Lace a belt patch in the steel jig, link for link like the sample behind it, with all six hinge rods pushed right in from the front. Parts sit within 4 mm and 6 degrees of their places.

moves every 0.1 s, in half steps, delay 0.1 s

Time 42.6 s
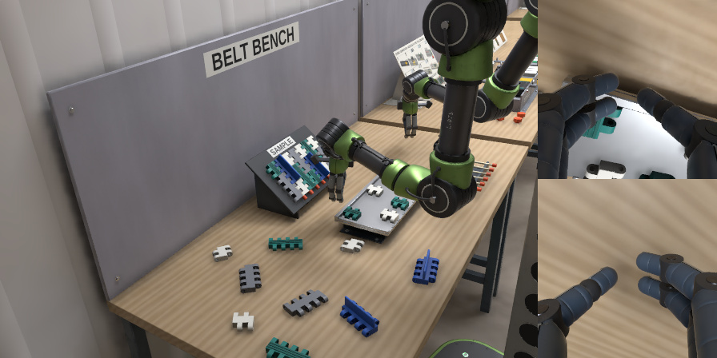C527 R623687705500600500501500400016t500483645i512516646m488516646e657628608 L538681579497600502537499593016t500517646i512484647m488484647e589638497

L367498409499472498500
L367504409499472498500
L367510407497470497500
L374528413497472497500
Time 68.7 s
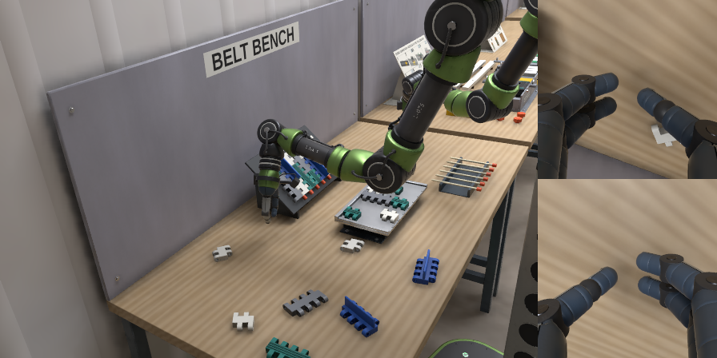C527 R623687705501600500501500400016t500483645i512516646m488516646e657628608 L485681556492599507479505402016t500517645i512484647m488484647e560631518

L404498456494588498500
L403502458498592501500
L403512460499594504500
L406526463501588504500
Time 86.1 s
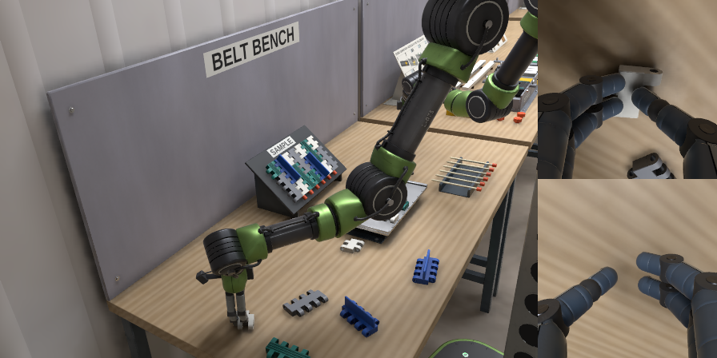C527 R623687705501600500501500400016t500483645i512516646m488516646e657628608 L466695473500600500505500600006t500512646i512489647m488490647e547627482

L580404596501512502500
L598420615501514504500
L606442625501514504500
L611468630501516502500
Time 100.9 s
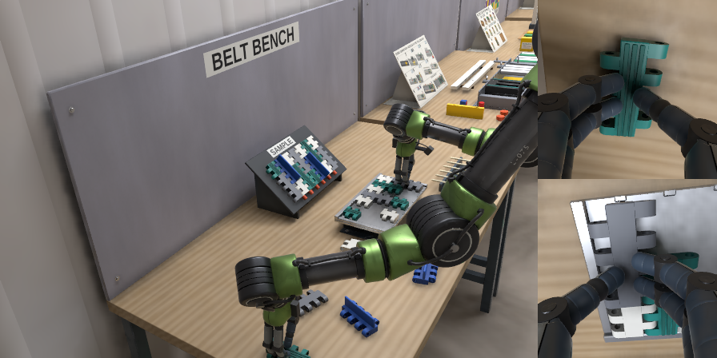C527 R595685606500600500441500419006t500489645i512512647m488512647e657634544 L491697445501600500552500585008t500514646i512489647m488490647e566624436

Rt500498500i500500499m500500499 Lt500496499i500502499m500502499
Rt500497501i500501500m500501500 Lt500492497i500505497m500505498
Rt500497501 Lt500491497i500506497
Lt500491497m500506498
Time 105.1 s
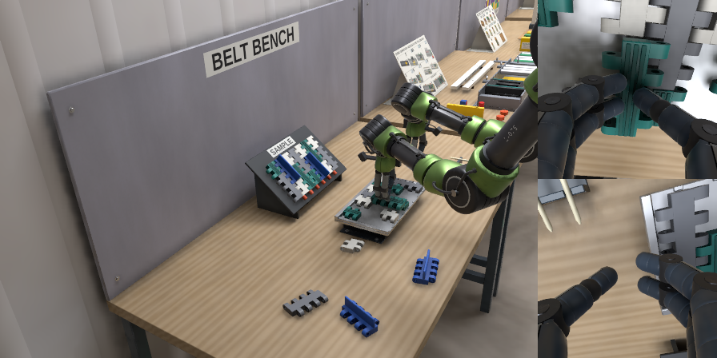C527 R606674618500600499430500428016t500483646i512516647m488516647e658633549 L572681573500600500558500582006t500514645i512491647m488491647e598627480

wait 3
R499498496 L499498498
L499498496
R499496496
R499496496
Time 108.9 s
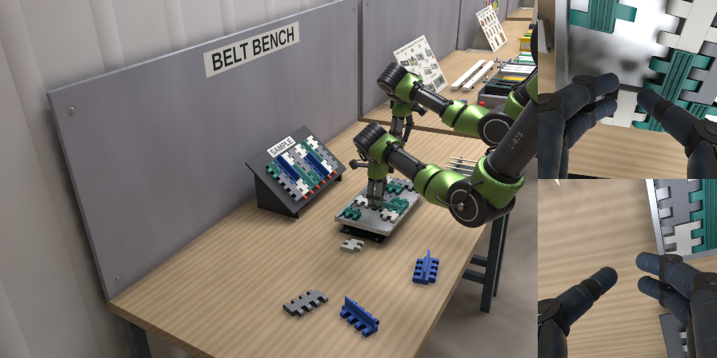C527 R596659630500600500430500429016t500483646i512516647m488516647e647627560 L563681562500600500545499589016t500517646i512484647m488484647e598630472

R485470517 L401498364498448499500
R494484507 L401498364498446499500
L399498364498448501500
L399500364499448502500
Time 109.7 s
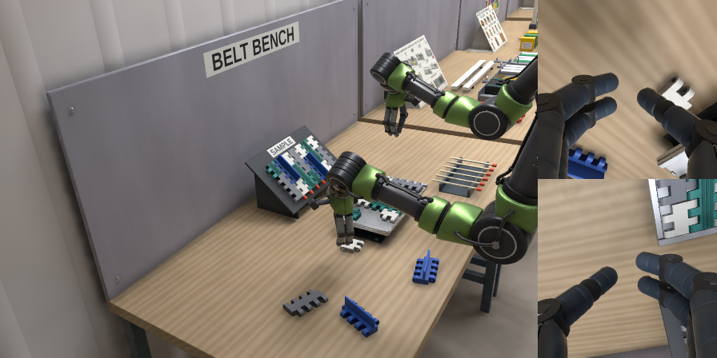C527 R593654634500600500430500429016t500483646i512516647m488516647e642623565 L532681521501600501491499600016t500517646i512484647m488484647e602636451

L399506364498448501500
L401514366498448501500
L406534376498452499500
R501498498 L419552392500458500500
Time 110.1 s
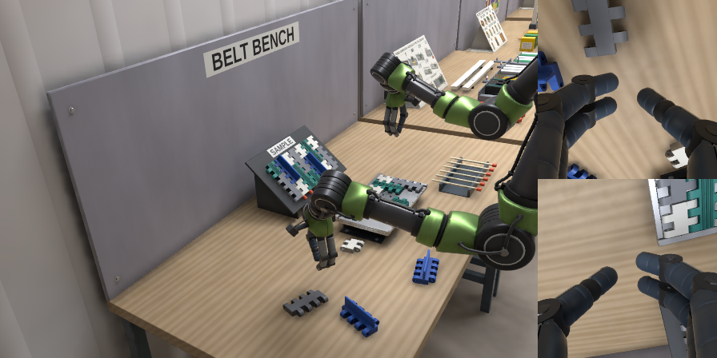C527 R593654634500600500430500429016t500483646i512516647m488516647e642623565 L514682497501600500459500591016t500517646i512484647m488484647e601637447

L440554420499468502500
L464544447499480502500
L482524475
hold
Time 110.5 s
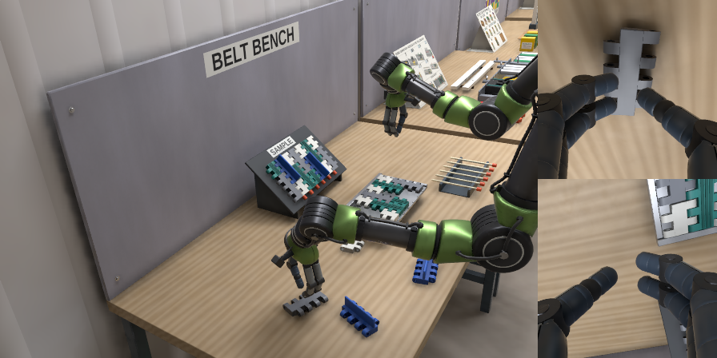C527 R593654634500600500430500429016t500483646i512516647m488516647e642623565 L505690484501600501444500583016t500517646i512484647m488484647e598636445

hold
L501500498
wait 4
R504498501 L502498501
hold
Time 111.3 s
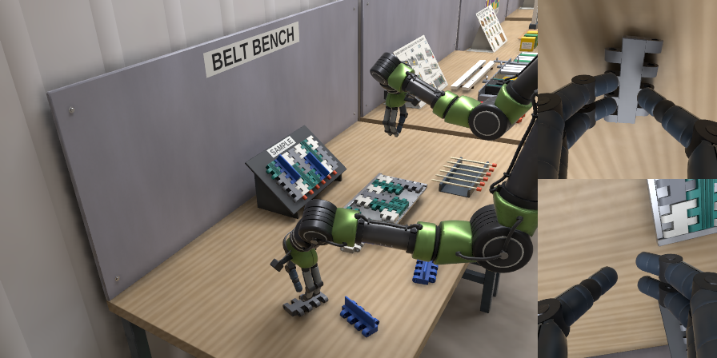C527 R593654634500600500430500429016t500483646i512516647m488516647e642623565 L504691483501600500443500582016t500517646i512484647m488484647e597636445

hold
R502500499
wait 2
L502504501500498500500
L501512502
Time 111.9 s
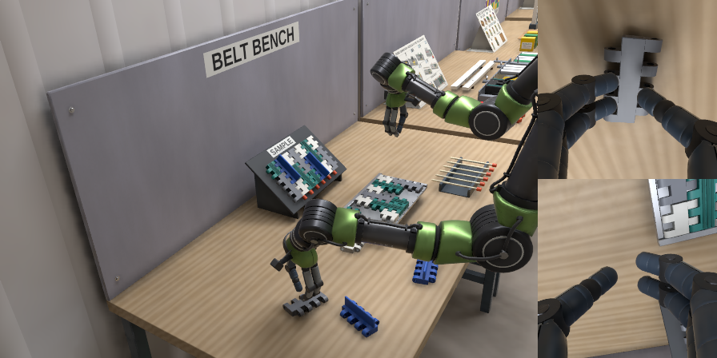C527 R593654634500600500430500429016t500483646i512516647m488516647e642623565 L504691483500600500443500582016t500517646i512484647m488484647e597636445

L501520502
L502524501
L502526501
L502524499499500502500t500496500i500504500m500504500
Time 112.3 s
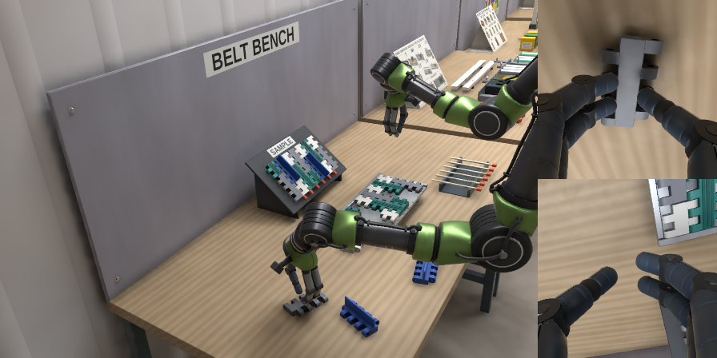C527 R593654634500600500430500429016t500483646i512516647m488516647e642623565 L504694484501600500442500582016t500517646i512484647m488484647e597636445

L502518499t500495500i500505500m500505500
L502512499t500495500i500505500m500505500
Lt500495500i500505500m500505500
Lt500494500i500506500m500506500
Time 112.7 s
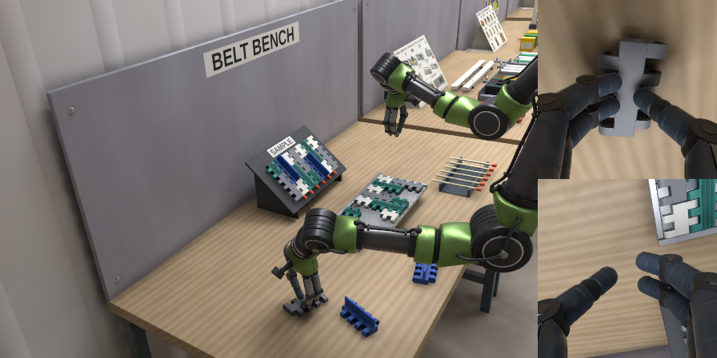C527 R593654634500600500430500429016t500483646i512516647m488516647e642623565 L504697484500600500442500582010t500514646i512487647m488487647e597636445

Li500507499m500507499
Lt500499499i500507499m500507499
Lt500494498i500505498m500505498
Lt500488495i500509496m500509496
Lt500482492i500513494m500513494
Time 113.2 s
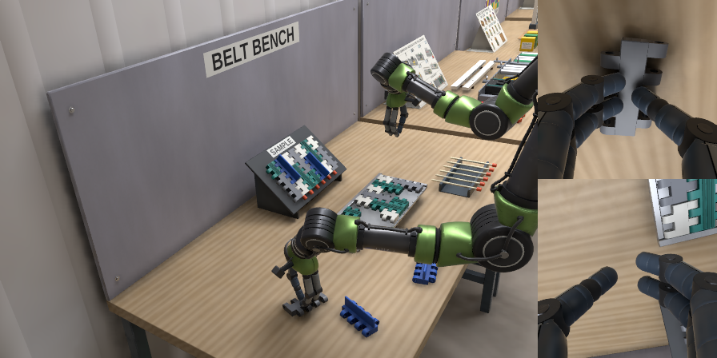C527 R594654634500600500430500429016t500483646i512516647m488516647e642623565 L504697484500600500442500582006t500512646i512490648m488490648e597636445

Lt500481490i500515493m500515493
L502502499
L504492501t500481491
L513468514500508500500
L525440529500516500500
L547418558500528500500
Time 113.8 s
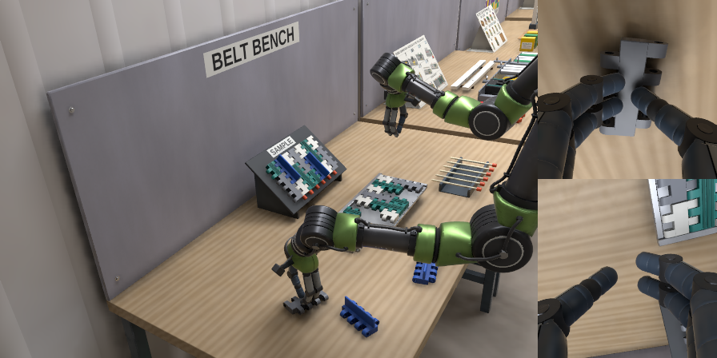C527 R593654634500600500430500429016t500483646i512516647m488516647e642623565 L504696484500600500443500582006t500512646i512489647m488489647e597636445

L569410582500540500500
L585420603500550500500
L592436613501556498500
L597458620501560498500
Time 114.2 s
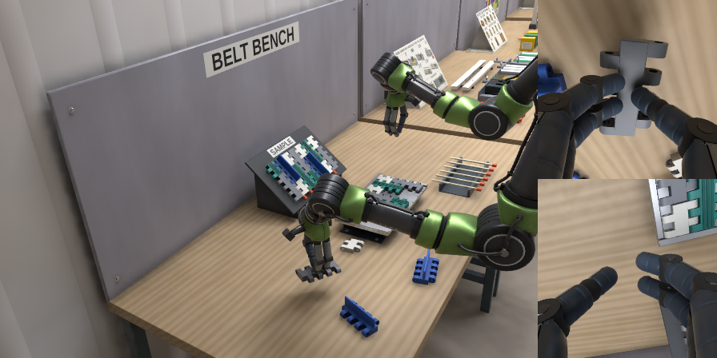C527 R593654634500600500430500429016t500483646i512516647m488516647e642623565 L515681498499600500464500593006t500512646i512489647m488489647e600637446

L596476622501560498500
L598490623501560498500
L599496621501560498500
L599498621501560498500
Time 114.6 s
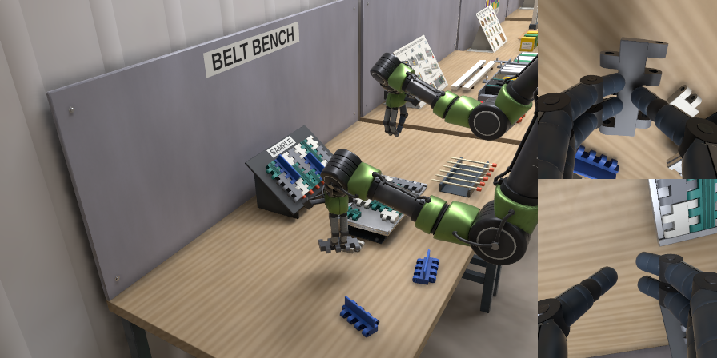C527 R593654634500600500430500429016t500483646i512516647m488516647e642623565 L530677518500600499496501600006t500512646i512489647m488489647e601636450

L598498623502560499500
L598500623502560499500
L597500620502560499500
L592500613501556498500
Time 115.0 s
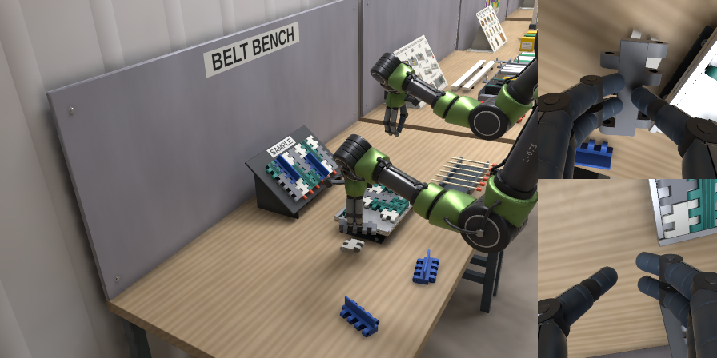C527 R593654634500600500430500429016t500483646i512516647m488516647e642623565 L544677536500600499526501597006t500512646i512489647m488489647e599635457

L583498600501550498500
L563500576501538498500
L543504550502526499500
L524510525502514501500
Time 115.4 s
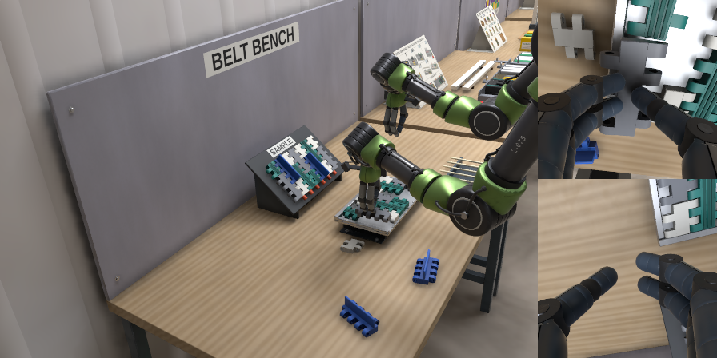C527 R593654634500600500430500429016t500483646i512516647m488516647e642623565 L557677553500600499552501585006t500512646i512489647m488489647e597632468

L512516509
hold
L501508498
hold
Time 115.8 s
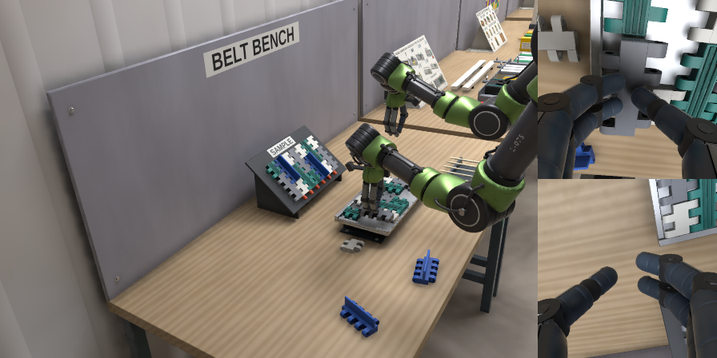C527 R593654634500600500430500429016t500483646i512516647m488516647e642623565 L560680556500600500557501582006t500512646i512489647m488489647e597631470

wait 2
L501498496
L500498494
L500504494
L501510496
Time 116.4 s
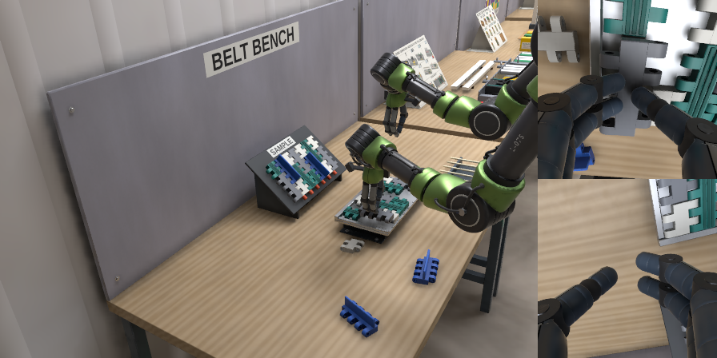C527 R593654634500600500430500429016t500483646i512516647m488516647e642623565 L560680556500600500557500582006t500512646i512489647m488489647e597631469

L501516498
L501518498
L501516498
L501516498
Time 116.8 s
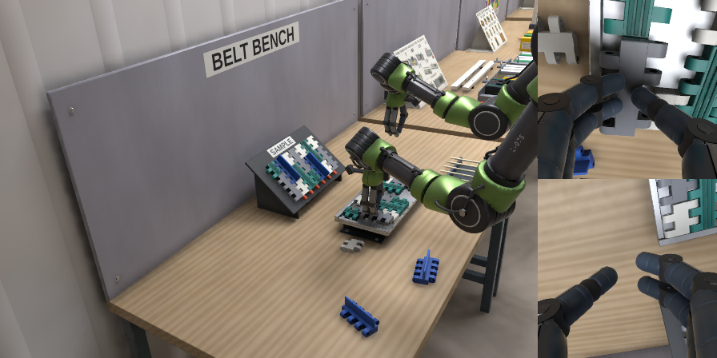C527 R593654634500600500430500429016t500483646i512516647m488516647e642623565 L560682556500600500557500582006t500512646i512489647m488489647e597631469

L501512498
L501510498t500482491i500514493m500514493
Lt500486493i500511495m500510495
L501502498t500495497i500503498m500503498
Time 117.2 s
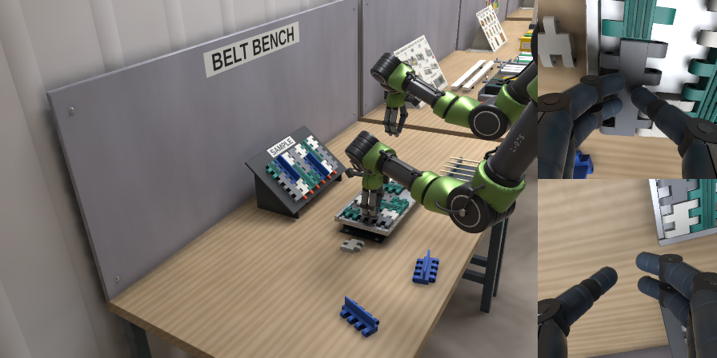C527 R593654634500600500430500429016t500483646i512516647m488516647e642623565 L560685556500600500557500582006t500512646i512489647m488489647e597631469

Lt500502499i500499499m500499499
Lt500503500i500498499m500498499
hold
hold
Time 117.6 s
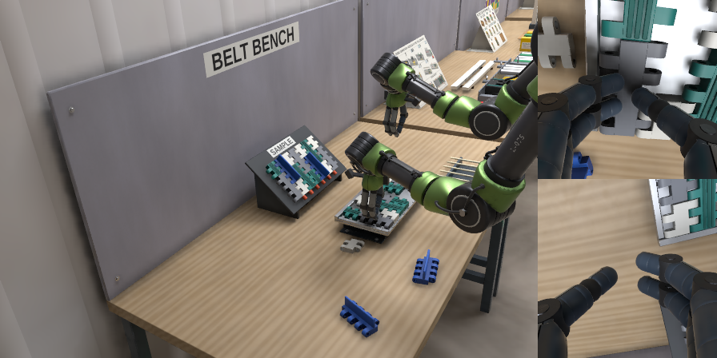C527 R593654634500600500430500429016t500483646i512516647m488516647e642623565 L560685556500600500557500582007t500512645i512489647m488489647e597631469

hold
L501490496500502500500
L501482496
L499474489500510500500
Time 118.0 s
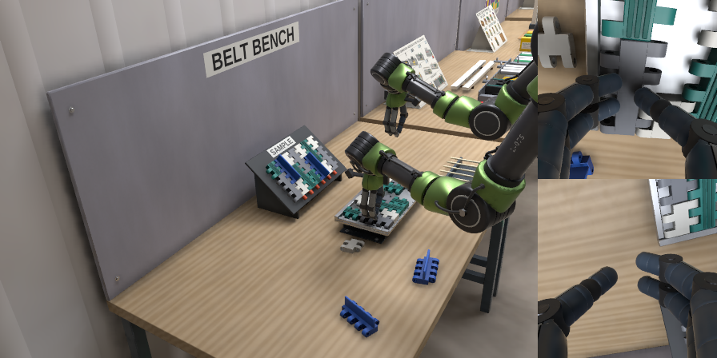C527 R593654634500600500430500429016t500483646i512516647m488516647e642623565 L560685556500600500558500582010t500514646i512487646m488487646e597631469

L497472481500520500500t500503500i500497500m500497500
L491478464500540500500
L487486449500558500500
L482494435500574500500
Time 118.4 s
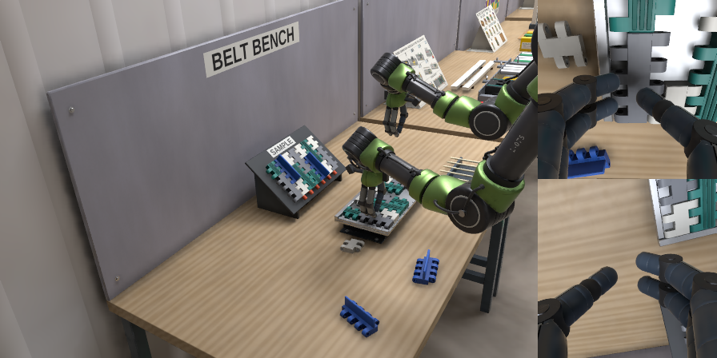C527 R593654634500600500430500429016t500483646i512516647m488516647e642623565 L559681553499600500568501573015t500517646i512485646m488485646e597631469

L478496426504580501500
L477498422510578509500
L475500421520572520500
L475500421527566532500
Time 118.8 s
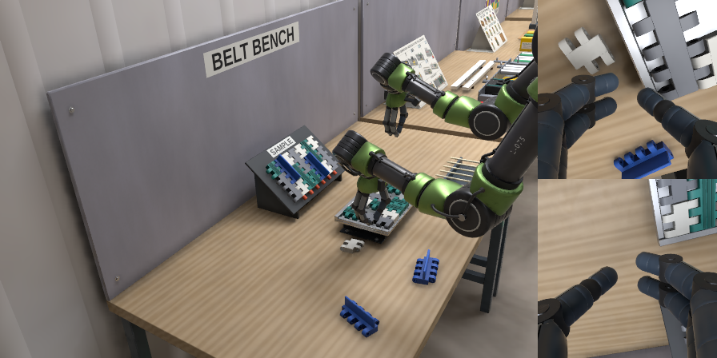C527 R593654634500600500430500429016t500483646i512516647m488516647e642623565 L556680543498600503591501542016t500517646i512484647m488484646e595632467

L477500424530564543500
L477500424526568552500
L477500424520576559500
L479500422507586562500
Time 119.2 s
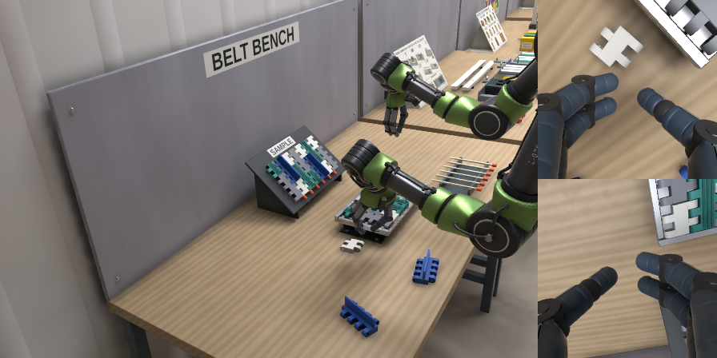C527 R594654634500600500430500429016t500483646i512516647m488516647e642623565 L550681530479595524598521503016t500517646i512484647m488484646e603636455

L481500423494596563500
L482500425480602561500
L484500426471604556500
L486500428460606550500
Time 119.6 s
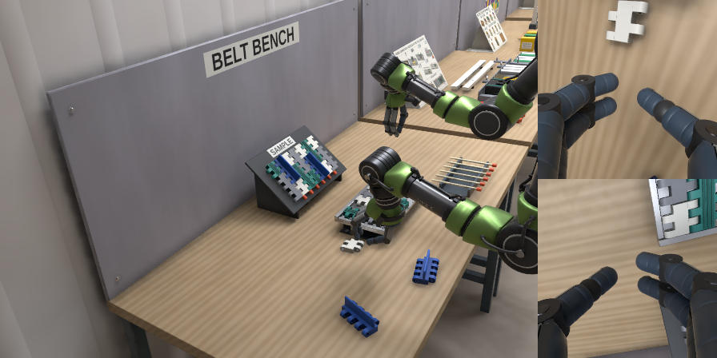C527 R593654634500600500430500429016t500483646i512516647m488516647e642623565 L547681519465586537578549461016t500517646i512484647m488484646e612638444

L486498426451606543500
L484498426442604532500
L485498422436600523500
L483496421433594509500
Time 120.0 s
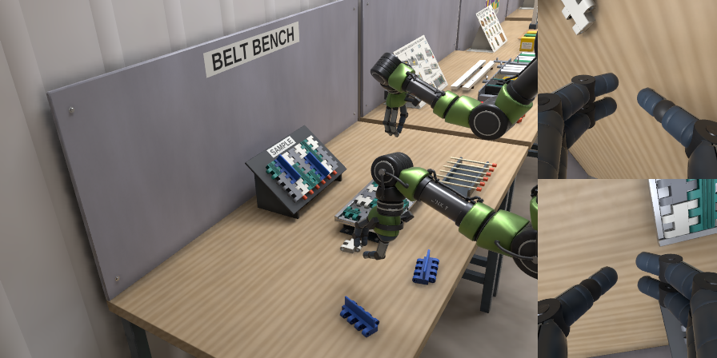C527 R593654634500600500430500429016t500483646i512516647m488516647e642623565 L544681506467587536521544413016t500517646i512484647m488484646e617638439

L482496419435586497500
L480498418440574486500
L478498420446566476500
L476498419455562474500
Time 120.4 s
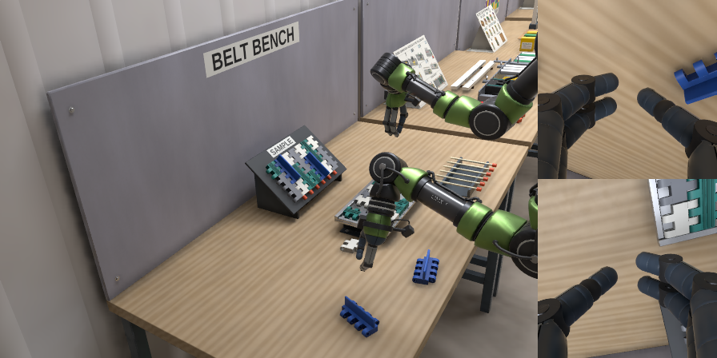C527 R593654634500600500430500429016t500483646i512516647m488516647e642623565 L542681494480596519481515403016t500517646i512484647m488484646e617638439

L476498419465564474500
L478502420478572482500
L480506420486578490500
L482522427495578497500
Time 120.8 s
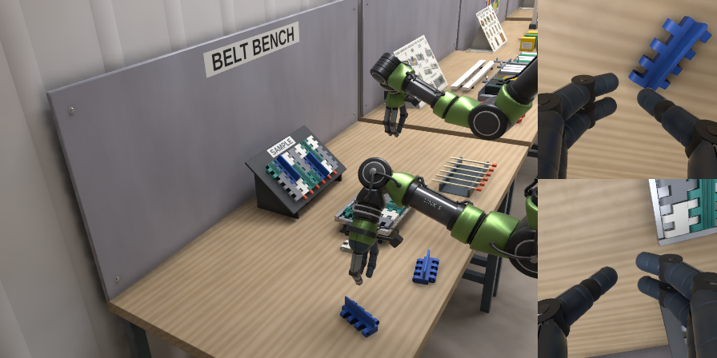C527 R593654634500600500430500429016t500483646i512516647m488516647e642623565 L538681479499600502443501418016t500517646i512484647m488484646e615638441

L486538436498570501500
L491542454499552502500
L495536472499532502500
L497522487499516502500
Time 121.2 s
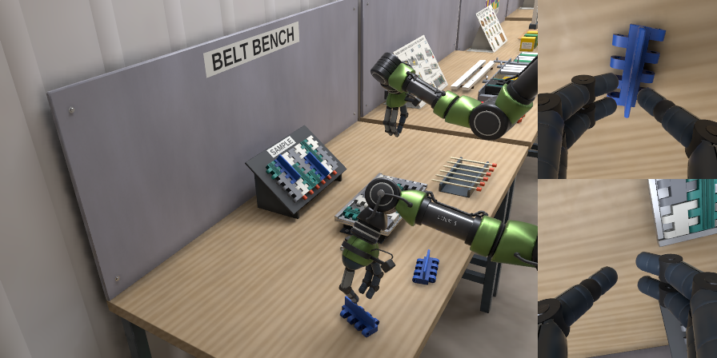C527 R594654634500600500430500429016t500483646i512516647m488516647e642623565 L536686470500600500417500444016t500517646i512484647m488484646e623638435

hold
hold
hold
hold
R502492499 L502504499
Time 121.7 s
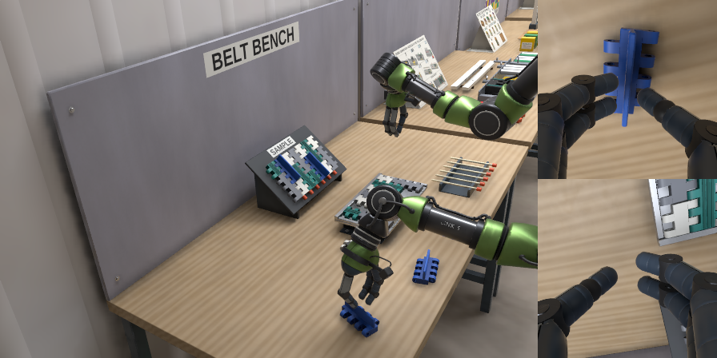C527 R593654634500600500430500429016t500483646i512516647m488516647e642623565 L535688469500600500415500448016t500517646i512484647m488484646e625638434

R501484498 L502510501
R501470498 L502518501
R501460498 L500524500502498499500
R502460499 L500526500
